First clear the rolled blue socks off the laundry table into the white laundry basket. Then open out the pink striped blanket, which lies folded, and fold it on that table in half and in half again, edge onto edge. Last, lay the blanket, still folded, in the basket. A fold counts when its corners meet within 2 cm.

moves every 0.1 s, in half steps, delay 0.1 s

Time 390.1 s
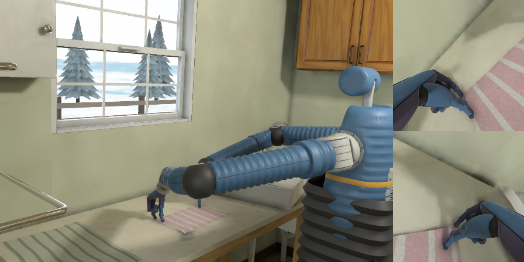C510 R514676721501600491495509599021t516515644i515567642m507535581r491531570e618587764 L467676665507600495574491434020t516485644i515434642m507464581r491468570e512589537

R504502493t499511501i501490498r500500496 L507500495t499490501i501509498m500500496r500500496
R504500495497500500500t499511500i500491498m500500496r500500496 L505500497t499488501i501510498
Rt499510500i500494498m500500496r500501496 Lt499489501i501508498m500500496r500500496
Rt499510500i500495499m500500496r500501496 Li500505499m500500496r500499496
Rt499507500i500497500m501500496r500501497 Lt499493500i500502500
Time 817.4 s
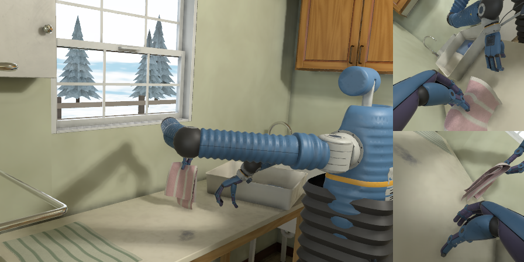C510 R550667700500600500402500521060t515504643i523579642m506579642r489580638e656609789 L493625711500600500434500425002t514469644i518451642m505454641r489456638e502566577

Rt500497499i500503500m500503500r500503500 L490498484
Rt500493499i500507500m500507500r500506500 L473498466
Rt500490498i500510500m500510500r500509500 L460500452
Rt500488498i500511500m500511500r500511500 L455500445e502506473
Rt500490501i500511500m500511500r500511500 L452502442499500502500e504500471
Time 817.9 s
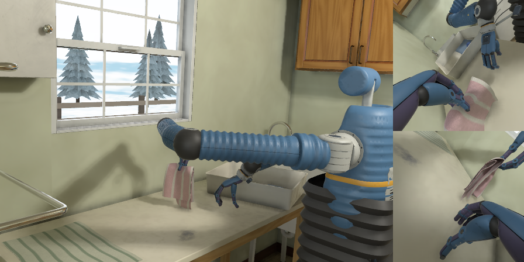C510 R550667700500600500402500521073t515498642i523585642m506585642r489586638e656609789 L487625705500600500434501425002t514469644i518451642m505454641r489456638e502568573

R500496500500498500500t500492501i500511500m500511500r500511500 L452500442
R483492498498492499500t500491500i500511500m500511500r500511500 L452502442
R459482496498482499500t500487497i500511500m500511500r500511500 L452500442
R436476492500472497500t500487496i500510500m500511500r500511499 L452500442499500502500e503506476
R423474491500466497500t500490497i500508500m500508500r500508499 L452502442e503502479
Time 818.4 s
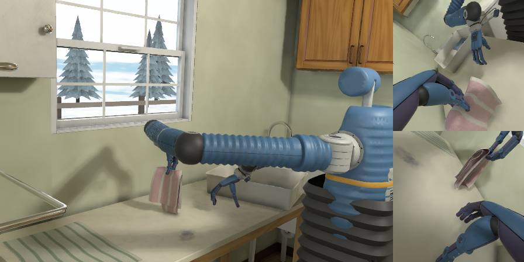C510 R546666699501600500401501514105t515483642i523603642m506603642r489604638e653607788 L474627690500600500434500425002t514469644i518451642m505454641r489456638e503569563

R416470490498464499500 L452500442e503502481
R414474489498464499500 L453502441497500500500e503506484
R414478486500466500500 L455502445e502506489
R417484483500468500500 L458504448499500502500e503508487
R419492480500470500500 L461508453e502510491
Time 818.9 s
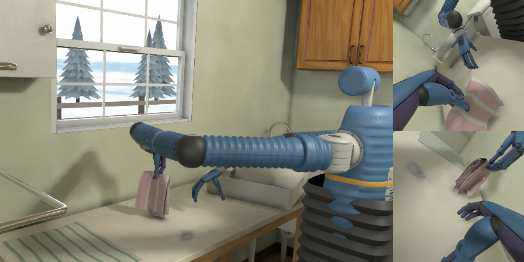C510 R523660696504600501402504482116t515474639i523611642m506611642r489611637e639598781 L460628674500600499433499425002t514469644i518451642m505454641r489456638e505569556

R422498477500474500500 L464512456e500512497
R424502474500476500500 L466516457e501508496
R426506473500476500500 L467520458
R424506471500476500500 L469514463
R426504473500478500500 L473508466
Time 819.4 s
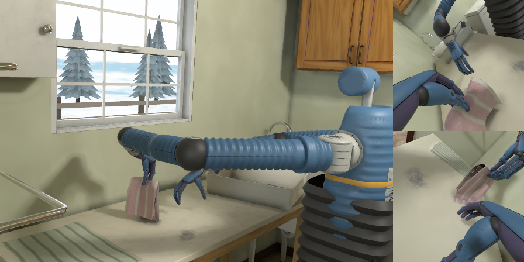C510 R502661690505600502409505459116t515473639i523611642m506611642r489611637e623597768 L450633662499600499433499425002t514469644i518451642m505454641r489456638e506571551

R427504471502478501500 L477504469
R430506474503478500500e438510412 L480500475
R442502479502480501500e445506420 L489496485
R458500485500486500500 L498494493
R481500491
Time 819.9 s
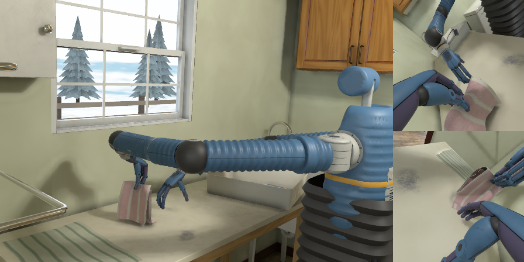C510 R482663683506600504420507441116t515473639i523611642m506611642r489611637e608598749 L443635655499600499433499425002t514469644i518451642m505454641r489456638e506572550

R495496496500498503500 L504494501
hold
R504496501
hold
hold
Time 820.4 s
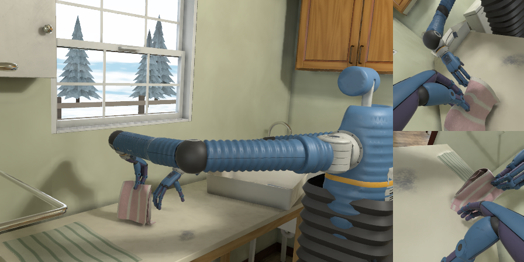C510 R479663682505600504422507438116t515473639i523611642m506611642r489611637e606599746 L443635655499600499433498425002t514469644i518451642m505454641r489456638e506572550

hold
hold
L504496501
hold
R503496500
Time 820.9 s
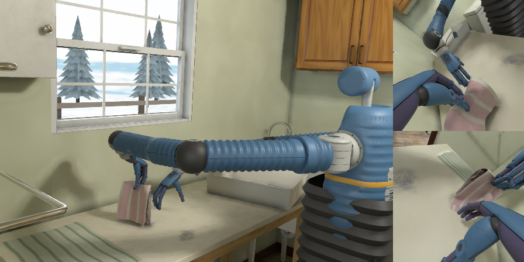C510 R479663682505600504421507438116t515473639i523611642m506611642r489611637e606599746 L443635655499600499433498425002t514469644i518451642m505454641r489456638e506572550

hold
hold
hold
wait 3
R487504491
R469514481
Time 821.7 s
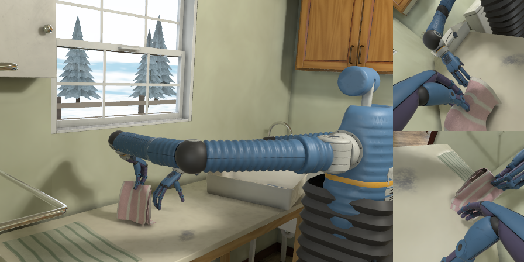C510 R479663682505600504421507438116t515473639i523611642m506611642r489611637e606599746 L443635655499600499433498425002t514469644i518451642m505454641r489456638e506572550

R458520475
R457520476
R463518479
R469518481502500501500
R478520486
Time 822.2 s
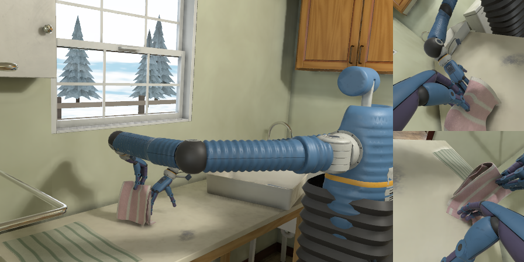C510 R469669676506600504421507438116t515473639i523611642m506611642r489611637e599602731 L443636655499600499433499425002t514469644i518451642m505454641r489456638e506572550

R488522490
R495520496
R503514500
R516506506500502500500e501504496
R527504515501504498500e508500515
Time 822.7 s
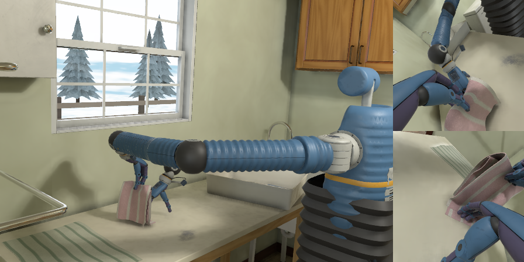C510 R465675674505600504421506438116t515473639i523611642m506611642r489611637e597605723 L443635655499600499433498425002t514469644i518451642m505454641r489456638e506572550

R533504520501504498500i500498500
R536502523501504498500i500497500 L504496501
R536502523501506498500m500497501 L506500505
R536502523503506497500i499497501m500496501 L511504509
R536500526501504496500 L517508514
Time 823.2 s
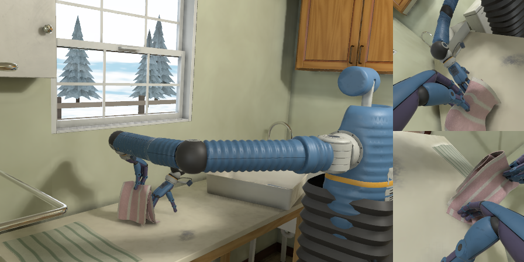C510 R471675678504600503419505441116t515473639i523612641m506614642r489611637e602606735 L443636655499600499433498425002t514469645i518451642m505454641r489456638e506572550

R539502528501504496500i499497501m499495501 L521512518
R542502531501506496500m499495501e518498531 L524514524
R545502534503506497500i500497501e520494535 L525514527
R546502535503506497500m500495501 L526516528
R546502535501504496500i501497501 L527516526
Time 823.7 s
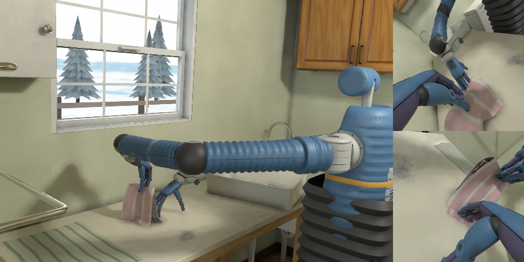C510 R481675685504600503417505445116t515473639i522611642m506611642r489611637e609605748 L448640660499600499433498425002t514469645i518451642m505454641r489456638e506574552

R545502534501504496500 L527518524e496508517
R542502531501504496500 L523518522e497506516
R540502530501504496500i500497501 L521516521
R539504528501504496500m500500501 L523520520
R539502531 L520516520
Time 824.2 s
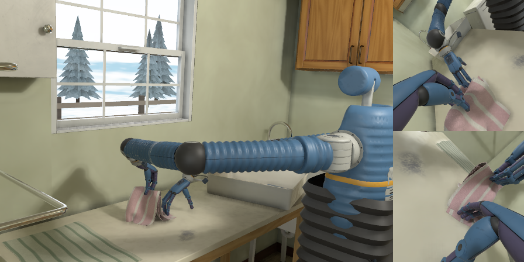C510 R491675693504600503415505448116t515473639i523611642m506610642r489611637e617605759 L454646667499600499433498425002t514469645i518451642m505454641r489456638e505575554

R535502527501502496500e514494517 L518516519
R524504518e505494507 L514510512
R513504509503502497500e497504495
Re489504488
R504502501m500497500
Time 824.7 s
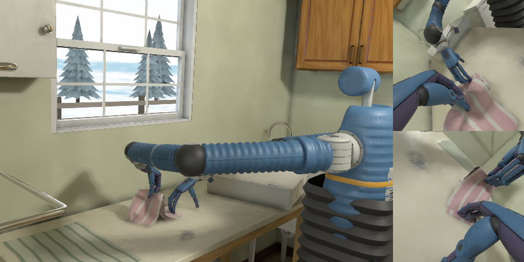C510 R497675698504600503414505450116t515473639i523610642m506612642r489611637e623604765 L457650671499600499433498425002t514469645i518451642m505454641r489456638e505577555

hold
Rm500497500
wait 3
Ri499498501
hold
Rm500499501
hold
Ri499498500
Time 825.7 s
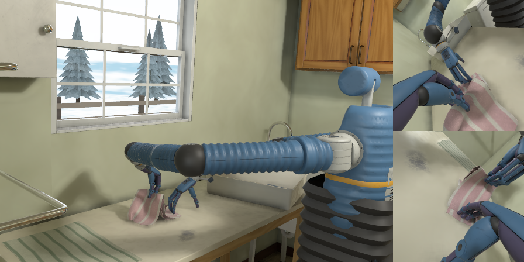C510 R497675698504600503414505450116t515473639i523611642m506610642r489611637e623604765 L457650670499600499433498425002t514469645i518451642m505454641r489456638e505577555

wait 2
R515502513m500500501 L512504508500502500500
R526502525 L522512517500506500500
R532504533m500499500 L527516524500508500500
R535504533 L527516524500508500500
R535502533m500496500 L524516524500508500500
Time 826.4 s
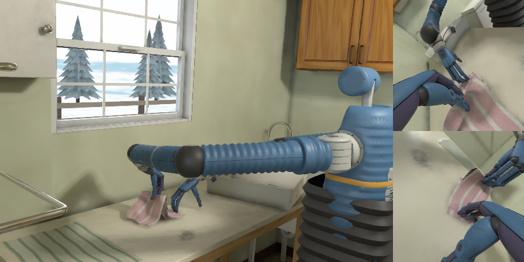C510 R501675703504600503414505450116t515473639i522611642m506613642r489611637e626604769 L461653674499600499430499428002t514469645i518451642m505454641r489456638e505578557

R533502532 L523518522500508500500e496508526
R535502533i500498501m500497501 L523520522500508500500
R536502534 L523522522500508500500
R537502537i501497501e523496520 L524522524502508501500
R537502537 L526524525502510501500
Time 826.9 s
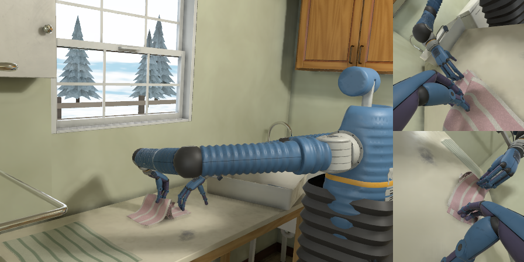C510 R509675711504600503414505450116t515473639i523612642m506612642r489611637e635604776 L466659680499600499425499434002t514469645i518451642m505454641r489456638e504581563

R537502537i500496501 L524524524500508500500
R536502534m499497501 L523524522500506500500
R534502534 L523522522500506500500
R532502530 L524520524
R530504529m500497501 L523520522500504500500e498512530
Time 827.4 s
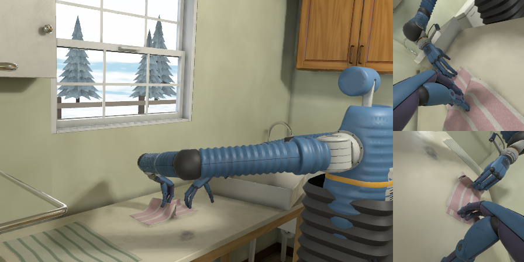C510 R517675720504600503414505450116t515473639i523611642m506611642r489611637e643604783 L472667686499600499421499439002t515469645i518451642m505454641r489456638e503584568

R532504527i500497500 L521520521e499508526
R532502527 L521518521500504500500
R527504524 L521518518
R517504517 L514510512
hold
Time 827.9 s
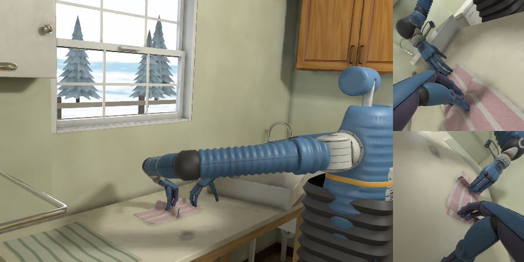C510 R523675727504600503414505450116t515473639i523609642m506612642r489611637e651604788 L477672692499600499419499441002t515469645i518451642m505454641r489456638e503586573

Ri499499501
R506502500m499496501
Ri499500501
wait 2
R504504501m500497500
L503496500
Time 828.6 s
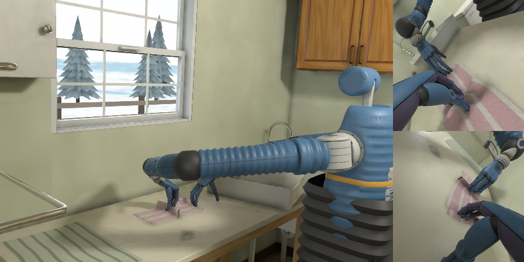C510 R523675727504600503414505450116t515473639i523610643m506611642r489611637e652604788 L477673692499600499419499441002t515469645i518451642m505454641r489456638e503587574

Ri500500499
hold
hold
Rm500499501
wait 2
Ri500500501
Rm501500501 Lt502472496i501516492m500504497r500497501
L503498500t501499501i503497498m501491500r499481503
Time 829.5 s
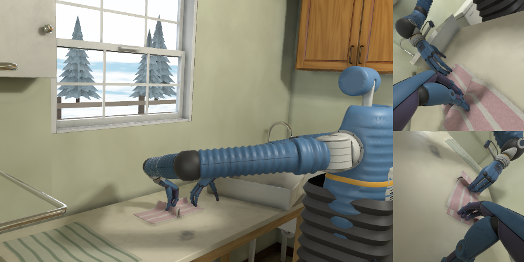C510 R523675727504600503414505450116t515473639i523611642m506610642r489611637e652604788 L477673692499600499419499441002t515469645i518451642m505454641r489456638e503587574

L503500500t500529499i503467501m501466503r500460501
L503502500t500538497i503460500m501464501r501459499
Rm500500501 Lt500539495i502465500m500471500r501473497
Ri499500500 Lt500519496m500483498r501488498
Rm500501501 Lt500506499r500495499
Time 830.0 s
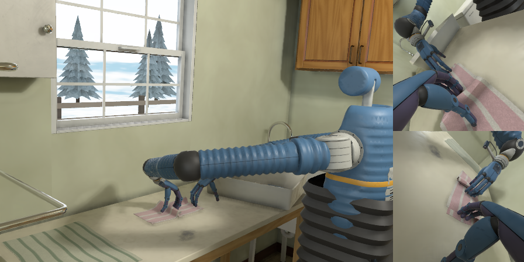C510 R523675727504600503414505450116t515473639i523611642m506610642r489611637e652604788 L477674692499600499419499441064t515497644i522417643m506420643r489416639e503587574

L502494501i500499500
L502480501m500499500
Rm500501500 L503460500
L501444498e497476500
Re485496493 L501438498
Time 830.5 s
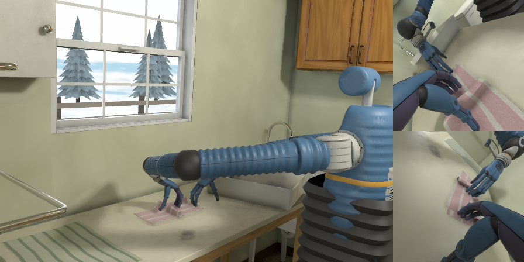C510 R523675727504600503414505450116t515473639i523611642m506610642r489611637e652604788 L477670692499600499419499441085t515508642i523408642m506408642r490408638e503586573

R503496500501498496500m500502500 L489442491499500502500
R500482500501496496500 L471454478497498503500
R492476493503494497500 L456472465
R482476484501492498500m500499500 L446486456497498503500
R473484476500490500500m500499500 L440494450497496503500
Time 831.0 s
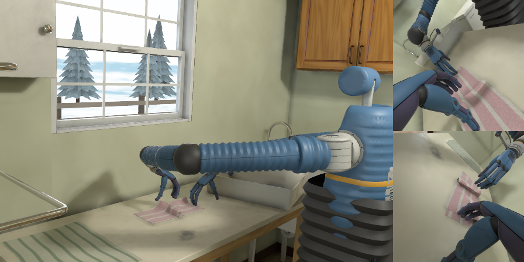C510 R523673727506600503415507448116t515473639i523611642m506612642r489611637e650602788 L471658688498600498420497440085t515508642i523408642m506409642r490408638e503580570

R467490474500490500500 L437496448497496503500e500500497
R470496474500492500500 L438498449496496505500e500498500
R482504481 L440496450
R492510491500498500500 L443500453498498506500
R498516496 L450510457
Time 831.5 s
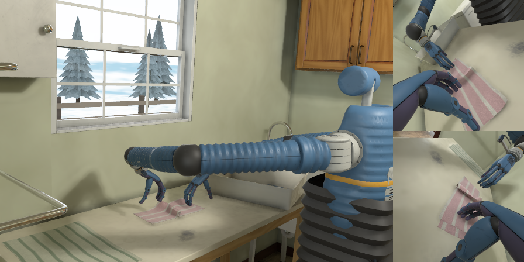C510 R515672721506600504419507442116t515473639i523611642m506611642r489611637e642602782 L454658674496600496422494438085t515508642i523408642m506409642r490408638e503580566

R500512497 L460524463497498503500e498512514
L469534468e498514517
R503500500 L477538475e500520516
L483540477e500524516
L490530484
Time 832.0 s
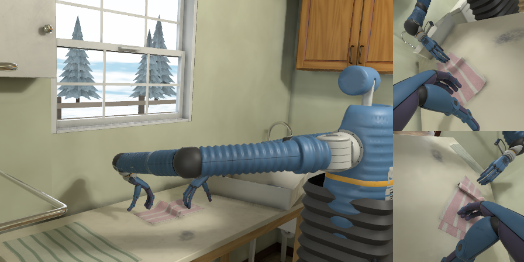C510 R514675720506600504419507441116t515473639i523611642m506610642r489611637e641604781 L443666665494600495423492437085t515508642i523408642m506409642r490408638e503582566

Ri501500500 L495510493
hold
Rm500501501
hold
hold
Rm500502500
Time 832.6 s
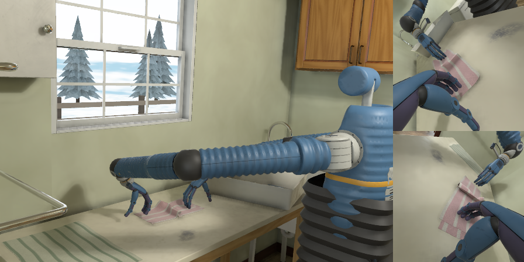C510 R514675720505600504419506441116t515473639i523611642m506611642r489611637e641604781 L441670662494600494423492437085t515508642i523408642m506409642r490408638e503584566

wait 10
L501508498
Rm499502500 L503520497
L503524497
L503518497
L501508493500496500500
L499502483500494500500
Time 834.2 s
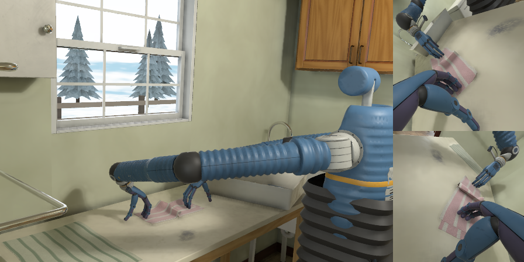C510 R514675720505600504419506441116t515473639i523611642m506611642r489611637e641604781 L441675662494600495423492437085t515508642i523409642m506409642r490408638e504587567

L497502479499494502500
Rm500501501 L497500476499494502500
L497500476499494502500i501501501
R504498501 L497500476499494502500m500501501
R506500502 L496502478499494502500
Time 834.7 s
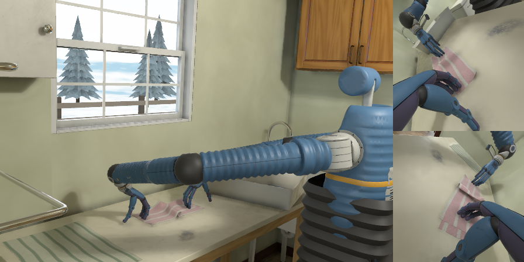C510 R514675720505600504419506441116t515473639i523611642m506611642r489611637e641604781 L440675657495600495426493433086t515508642i523408642m506408642r490408638e504587563

R506500505 L497502476499492502500i500502501e501498493
R508500507m501500500e494498498 L497502473497492503500
R509500508 L497502473497492503500i500503501
R509498511m500497501 L497502479m499502500
R511500512 L499502483499496502500i501503500
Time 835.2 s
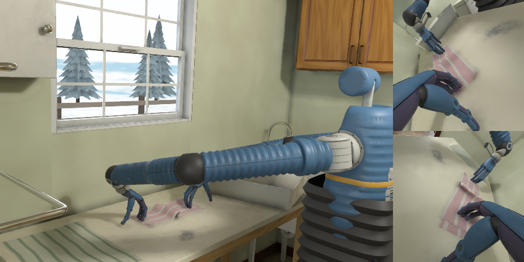C510 R515675721505600504419506441116t515473639i523611642m506614642r489611637e642603782 L438675652495600495430493429086t515508642i523407643m506408642r490408638e505586558

R512500513m499496501 L500502487
R512500513m499495501 L501502490497498503500
R514500515 L501502493496498502500
R517498514m500495501 L501502493
R517498514m500495500 L502502494499498502500
